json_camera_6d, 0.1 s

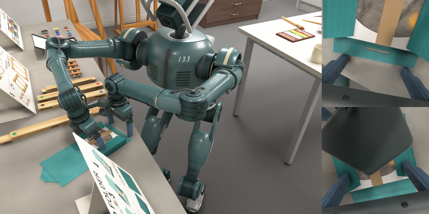R -247 115 1045, 17 67 72, 70 43 -57, 104. L -161 81 1141, 0 80 60, -73 -41 54, 103. Base. Camera 761, 0 -80 -60
{"right": {"position": [-0.247, 0.115, 1.045], "rotation": [0.690, -0.607, 0.395, 0.703, 0.429, -0.567], "gripper": 0.104}, "left": {"position": [-0.161, 0.081, 1.141], "rotation": [-0.678, 0.442, -0.587, -0.735, -0.408, 0.542], "gripper": 0.103}, "base": [0.000, 0.000, 0.000]}

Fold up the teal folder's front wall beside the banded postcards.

{"right": {"position": [-0.244, 0.122, 1.054], "rotation": [0.688, -0.621, 0.376, 0.700, 0.430, -0.570], "gripper": 0.104}, "left": {"position": [-0.166, 0.087, 1.136], "rotation": [-0.675, 0.424, -0.604, -0.738, -0.406, 0.539], "gripper": 0.104}, "base": [0.000, 0.000, 0.000]}
